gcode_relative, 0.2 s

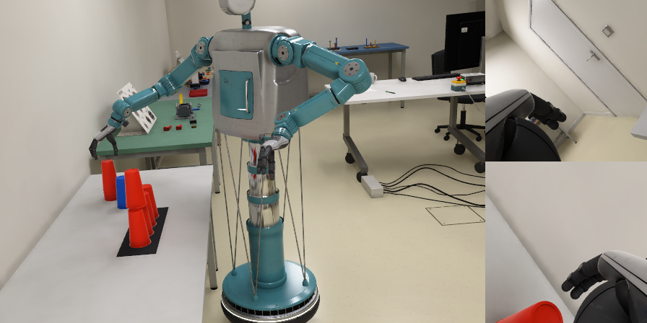R 468 -516 210, 0 0 -100, 90 -44 0, 72, tips 15 3 125, 21 90 126, 4 90 125. L 401 435 293, 45 21 -87, -78 -37 -50, 96, tips 15 12 123, 21 -106 124, 4 -106 125. Base. Camera 1474 1516 826, -64 -71 -30, -72 69 -7

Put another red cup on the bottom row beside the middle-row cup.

T1 G91 G1 X0.6 Y0.7 Z-17.6 A0.0 B0.0 C0.0 S63.6
T1 M100 (thumb) 0.0 3.2 0.0
T1 M100 (index) 0.0 -3.1 0.0
T1 M100 (middle) 0.0 -3.8 0.0
